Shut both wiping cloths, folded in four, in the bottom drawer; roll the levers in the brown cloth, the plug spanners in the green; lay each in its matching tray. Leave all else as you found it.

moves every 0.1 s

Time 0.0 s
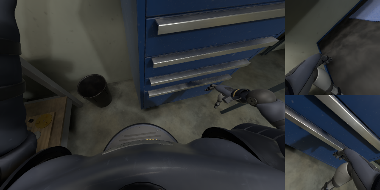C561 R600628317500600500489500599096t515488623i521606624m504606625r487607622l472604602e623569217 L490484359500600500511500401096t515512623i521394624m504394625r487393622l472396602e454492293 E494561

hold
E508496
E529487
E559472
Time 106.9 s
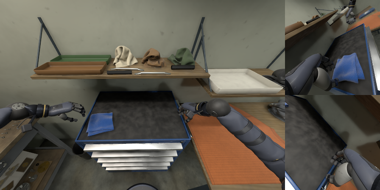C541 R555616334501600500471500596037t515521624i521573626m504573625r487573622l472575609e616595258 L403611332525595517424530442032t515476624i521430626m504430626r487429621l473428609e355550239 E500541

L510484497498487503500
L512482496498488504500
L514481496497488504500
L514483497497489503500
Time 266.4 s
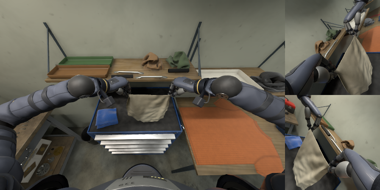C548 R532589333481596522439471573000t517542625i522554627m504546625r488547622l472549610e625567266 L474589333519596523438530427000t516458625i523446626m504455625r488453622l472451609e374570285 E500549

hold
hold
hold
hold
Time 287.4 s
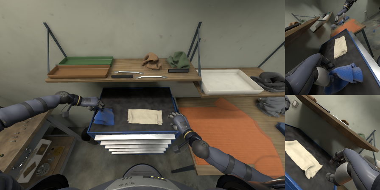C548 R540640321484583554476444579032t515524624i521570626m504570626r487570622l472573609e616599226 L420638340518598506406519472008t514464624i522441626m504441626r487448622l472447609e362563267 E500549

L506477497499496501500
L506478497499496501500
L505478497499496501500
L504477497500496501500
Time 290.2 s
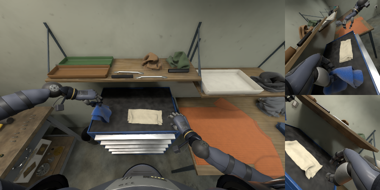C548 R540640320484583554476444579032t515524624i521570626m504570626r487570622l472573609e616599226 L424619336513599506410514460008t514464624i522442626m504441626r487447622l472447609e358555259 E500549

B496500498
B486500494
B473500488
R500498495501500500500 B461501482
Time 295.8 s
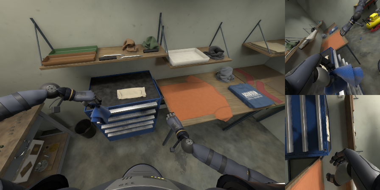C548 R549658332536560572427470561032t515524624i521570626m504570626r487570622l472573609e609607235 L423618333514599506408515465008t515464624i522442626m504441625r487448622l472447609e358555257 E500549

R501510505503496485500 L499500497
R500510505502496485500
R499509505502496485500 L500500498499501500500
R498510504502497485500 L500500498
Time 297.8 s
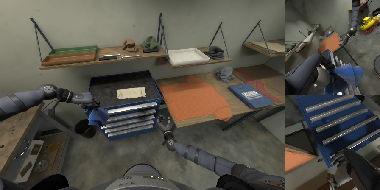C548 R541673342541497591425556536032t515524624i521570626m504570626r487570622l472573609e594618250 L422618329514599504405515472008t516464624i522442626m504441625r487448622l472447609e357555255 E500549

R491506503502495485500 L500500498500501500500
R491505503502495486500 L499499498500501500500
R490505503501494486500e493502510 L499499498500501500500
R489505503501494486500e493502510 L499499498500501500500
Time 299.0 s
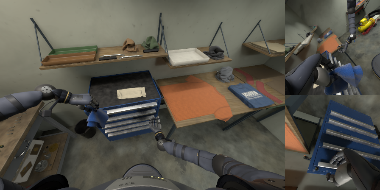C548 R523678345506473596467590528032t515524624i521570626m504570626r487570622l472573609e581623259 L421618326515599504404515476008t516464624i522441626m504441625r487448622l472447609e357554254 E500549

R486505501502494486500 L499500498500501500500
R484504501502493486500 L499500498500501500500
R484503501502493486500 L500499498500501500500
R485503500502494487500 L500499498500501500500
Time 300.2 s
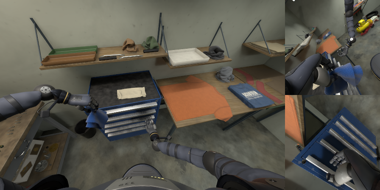C548 R511681346481470594494595529032t515524624i521570626m504570626r487570622l472573609e573624263 L421618325515599504403515479008t516464624i522441626m504441625r487448622l472447609e357554253 E500549

hold
R500500500
Rt515505500i500510501m500504501r500501500
Rt540525492i502535497m500526504r499512502l499504500
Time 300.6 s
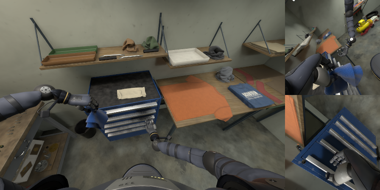C548 R511681346481470594494595529034t524526625i522577627m504573626r487571622l472573609e573624263 L421618325515599503403515479008t516464624i522441626m504441625r487448622l472447609e357554253 E500549

Rt550545477i504560482m500557495r497539499l495517498
Rt535559461i504556474m500570479r496557488l491533490
Rt501559455i503532480m501553474r497552480l490540481
Rt489538470i501512490r498530482l494527483
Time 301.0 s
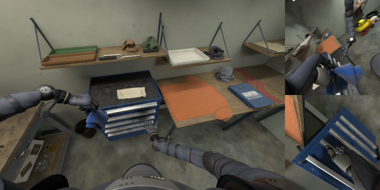C548 R511681346481470594494595529034t566594580i526638603m504649607r483633609l462612596e573624263 L421618325515599503403515479008t516464624i522441626m504441625r487448622l472447609e357554253 E500549

Rt489517487i501505495m500504497r499514488l498514489
Rt495504498i500496502m500494505r500507494l499506494
Rt500498502i498472512m500477514r501494504l500500499
Rt504495504i497451509m500455512r503468514l502484509
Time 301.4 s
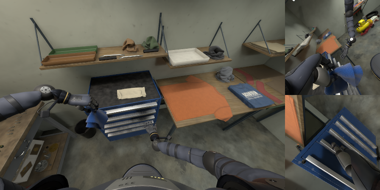C548 R511681346481470594494595529011t558602575i525621611m504634616r483636606l461618589e573624263 L421618325515599503403515479008t516464624i522441626m504441625r487448622l472447609e357554253 E500549

Rt506494504i498453499m500447501r503447508l505464510
Rt505495503i499470492m500460492r503451497l506456501
Rt503497502r501472493l505467493
Rm500494496
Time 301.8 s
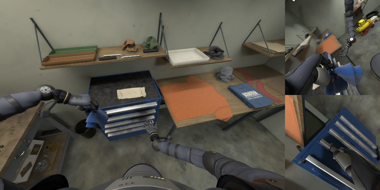C548 R511681346481470594494595529000t564596579i523581605m504585612r486581608l468571592e573624263 L421618325515599503403515479008t516464624i522441626m504441625r487448622l472447609e357554253 E500549

Rr500496498
hold
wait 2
R500502500 L500501500
R500505500e500504502 L500505500e500505500
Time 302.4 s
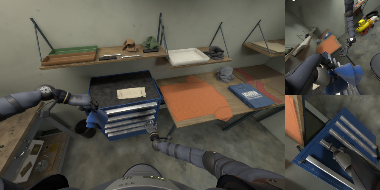C548 R511681346481470594494595529000t564596580i523581605m504585611r487578606l469569591e573624263 L421618325515599504403515479008t516464624i522441626m504441625r487448622l472447609e357554253 E500549

R500509500e501509502 L500510500e500510500
R500513500e502514501 L500513500e500514500
R500517500e501517500 L500516500e500517500
R500520500e500520500 L500519500e500520500
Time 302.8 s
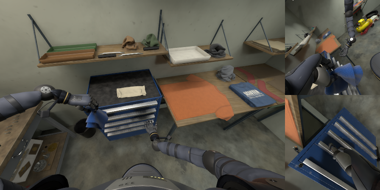C548 R511681346481470594494595529000t564596580i523581605m504585611r487578606l469569591e573624263 L421618325515599504403515479008t516464624i522441626m504441625r487448622l472447609e357554253 E500549

R500523499e499521500 L500523500e500521501
R500526499e497522500 L500526500e500522501
R500525500e497522500 L500524500e500522501
R500523500e499521500 L500523500e500522500
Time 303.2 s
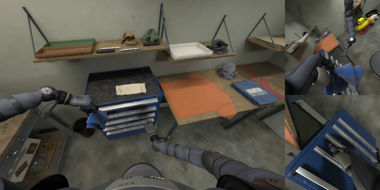C548 R511683346481470594494595529000t564596580i523581605m504585611r487578606l469569591e572624263 L421620325515599503403515479008t516464624i522441626m504441625r487448622l472447609e357555253 E500549

R500521500e500521500 L500521500e500521500
R500520500e501521500 L500520499e500521500
R500521500e501521500 L501520500e500521500
R501522500e501521500 L500521500e500522500
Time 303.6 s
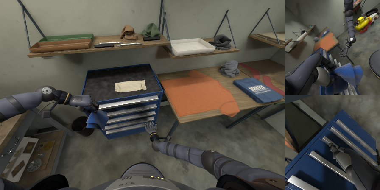C548 R511683346481470594494595529000t564596580i523581605m504585611r487578606l469569591e572624263 L421620325515599504403515479008t516464624i522441626m504441625r487448622l472447609e357554253 E500549

R501522500e500521500 L500522500e500522500
R500520500e500521499 L500521500e500521500
R500519500e501520499 L500519500e500520500
R500519499e501520500 L500518500e500520500
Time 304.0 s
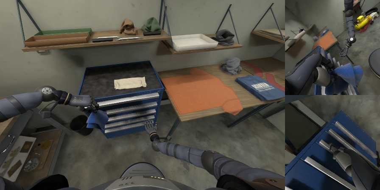C548 R511683346481470594494595529000t564596580i523581605m504585611r487578606l469569591e572624263 L421620325515599504403515479008t516464624i522441626m504441625r487448622l472447609e357555253 E500549

R500521500e500520500 L500521499e500520500
R500521500e500521500 L501521500e500520500
R500520500e501521500 L500520500e500521500
R500521500e501521500 L500521500e500521500
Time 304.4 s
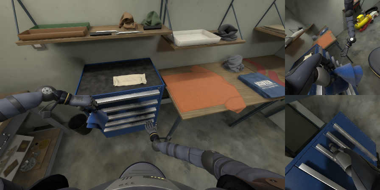C548 R511683346481470594494595529000t564596580i523581605m504585611r487578606l469569591e572624263 L421620325515599504403515479008t516464624i522441626m504441625r487448622l472447609e357554253 E500549

R500521500e501521500 L500520499e500521500
R500521500e500521500 L501521500e500522500
R501520500e501520500 L500520500e500521500
R500521500e500520500 L500521500e500521500
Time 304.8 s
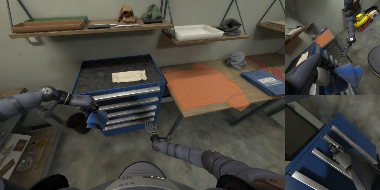C548 R511683346481470594494595529000t564596580i523581605m504585611r487578606l469569591e572624263 L421620325515599503403515479008t516464624i522441626m504441625r487448622l472447609e357555253 E500549

R500522500e500521500 L500521500e500521500
R500521500e500522500 L500521500e500521500
R500520500e501521499 L500520500e500521500
R500520499e501521499 L500520500e500521500
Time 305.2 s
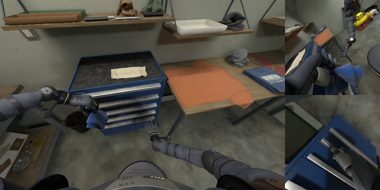C548 R511683346481470594494595529000t564596580i523581605m504585611r487578606l469569591e572624263 L421619325515599504403515479008t516464624i522441626m504441625r487448622l472447609e357554253 E500549

R500521499e501521500 L500520499e500521500
R500522500e500521500 L500522500e500522500
R500521501e500521500 L500521500e500521500
R500521500e500521500 L501521500e500521500
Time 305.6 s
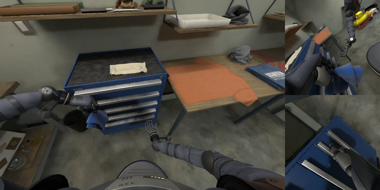C548 R511683346481470594494595529000t564596580i523581605m504585611r487578606l469569591e572624263 L421620325515599503403515479008t516464624i522441626m504441625r487448622l472447609e357554253 E500549

R501522499e500521500 L501521500e500521500
R501520500e501520500 L500520500e500521500
R500517500e503520500 L500517500e500520499
R500513500e504518500 L500513500e500518499
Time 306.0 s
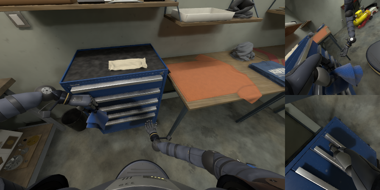C548 R511682346481470594494595529000t564596580i523581605m504585611r487578606l469569591e573624263 L421619325515599503403515479008t516464624i522441626m504441625r487448622l472447609e357554253 E500549

R500509500e503513500 L500509500e500512499
R500505500e500506500 L500505499e500506500
hold
hold
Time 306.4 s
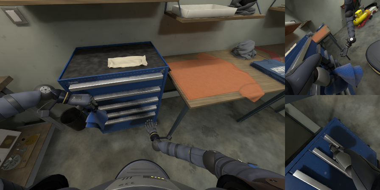C548 R511681346481470594494595529000t564596580i523581605m504585611r487578606l469569591e574624263 L421618325515599503403515479008t516464624i522441626m504441625r487448622l472447609e357554253 E500549

hold
hold
hold
hold
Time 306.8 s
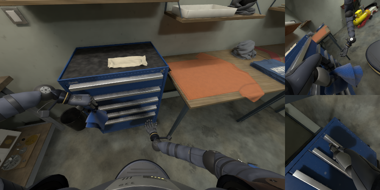C548 R511681346481470594494595529000t564596580i523581605m504585611r487578606l469569591e573624263 L421618325515599503403515479008t516464624i522441626m504441625r487448622l472447609e357554253 E500549

hold
hold
hold
hold
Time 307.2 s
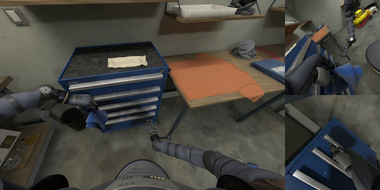C548 R511681346481470594494595529000t564596580i523581605m504585611r487578606l469569591e573624263 L421618325515599503403515479008t516464624i522441626m504441625r487448622l472447609e357554253 E500549

hold
hold
hold
hold
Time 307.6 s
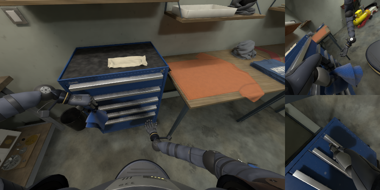C548 R511681346481470594494595529000t564596580i523581605m504585611r487578606l469569591e573624263 L421618325515599503403515479008t516464624i522441626m504441625r487448622l472447609e357554253 E500549

R500502500 L500501500
R500506500e500506500 L500505500e500506500
R500511500e501512500 L500511500e500512500
R500516500e501518500 L500516500e500518500
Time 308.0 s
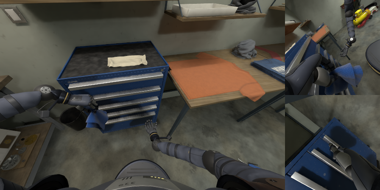C548 R511681346481470594494595529000t564596580i523581605m504585611r487578606l469569591e573624263 L421618325515599503403515479008t516464624i522441626m504441625r487448622l472447609e357554253 E500549

R500521500e500520500 L500521500e500520500
R500525500e497522500 L500526500e500522501
R500526500e496522500 L500526500e500522502
R500523500e498521500 L500523500e500521501
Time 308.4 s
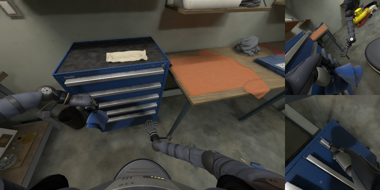C548 R511683346481470594494595529000t564596580i523581605m504585611r487578606l469569591e572624263 L421620325515599503403515479008t516464624i522441626m504441625r487448622l472447609e357555253 E500549

R500521500e500520500 L500520500e500521500
R500520500e500520500 L501520500e500521500
R500520500e501520500 L500520500e500520500
R500520500e501521500 L500520500e500520500
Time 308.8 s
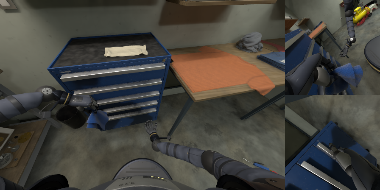C548 R511683346481470594494595529000t564596580i523581605m504585611r487578606l469569591e572624263 L421620325515599503403515479008t516464624i522441626m504441625r487448622l472447609e357555254 E500549

R501521500e501521500 L500520500e500521500
R501520500e501521500 L500520499e500521500
R500520500e501521500 L500520500e500521500
R500522500e500522500 L500522500e500522500
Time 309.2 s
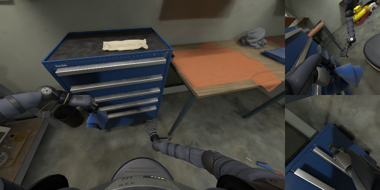C548 R511683346481470594494595529000t564596580i523581605m504585611r487578606l469569591e572624263 L421619325515599503403515479008t516464624i522441626m504441625r487448622l472447609e357554253 E500549

R500522500e500522500 L500522500e500522500
R500521499e500521500 L500521500e500522500
R500521499e500520500 L500520500e500521500
R500520500e500520500 L500520500e500520500
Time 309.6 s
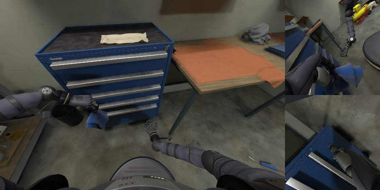C548 R511683346481470594494595529000t564596580i523581605m504585611r487578606l469569591e572624263 L421620325515599503403515479008t516464624i522441626m504441625r487448622l472447609e357555253 E500549

R500520501e500521500 L501520500e500520500
R500520500e501521500 L501519500e500520500
R500517499e503520499 L500516500e500520499
R500511500e505516499 L500511500e500517498
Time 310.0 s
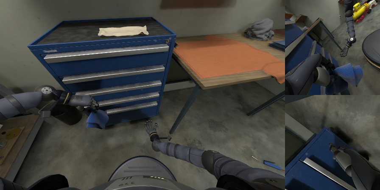C548 R511682346481470594494595529000t564596580i523581605m504585611r487578606l469569591e573624263 L421619325515599504403515479008t516464624i522441626m504441625r487448622l472447609e357554253 E500549

R500506500e503509500 L500506499
R500502500
hold
hold
